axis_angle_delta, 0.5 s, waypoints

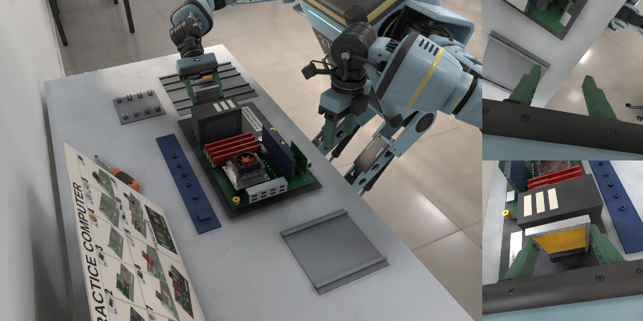R 518 -29 105, 1 82 -58, 100 -1 0, 69. L 345 348 181, 0 0 -100, -94 -35 0, 60. Base. Camera 811 910 732, -29 -69 -66, -92 40 -2

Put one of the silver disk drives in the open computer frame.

right position: 0.0 0.0 -0.5; gripper: 5.8
left position: 0.0 0.0 0.0; rotation: -0.14 -0.32 -0.94 0.1
